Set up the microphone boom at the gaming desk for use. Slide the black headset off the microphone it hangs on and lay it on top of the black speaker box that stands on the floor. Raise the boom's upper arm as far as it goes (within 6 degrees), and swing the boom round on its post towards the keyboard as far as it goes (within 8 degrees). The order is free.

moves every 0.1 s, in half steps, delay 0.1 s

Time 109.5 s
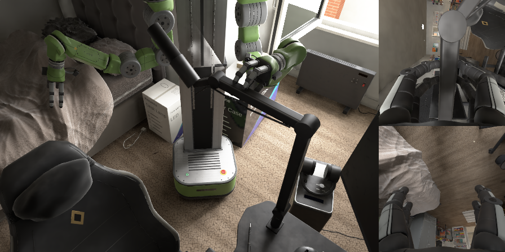C546 R341692492464592484540500409126t518426647i518574647m482574647r482426647e423677526 L532627413424503435498600507027t519534648i518491643m482490643r482534648e570686502

hold
L497474503493494504500i500518489m500519488
L490478496493490504500
L484482491493488504500
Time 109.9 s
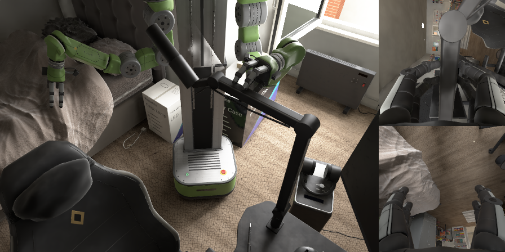C546 R341692492464592484540500409126t518426647i518574647m482574647r482426647e423677526 L531627413426503433498600506027t519535648i518491643m482491643r482534648e569686502

L483484489493488504500
L486488489496486504500
L486490489496486504500
L486494489494488503500
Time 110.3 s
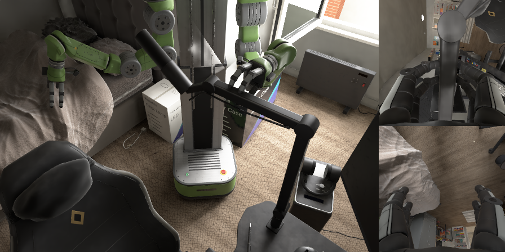C546 R341692492464592484541500409126t518426647i518574647m482574647r482426647e423677526 L528627409432503427498600506027t519533647i518490643m482489643r482533648e566687502

L486496489494490503500
L491494495
L496492502497496503500
hold
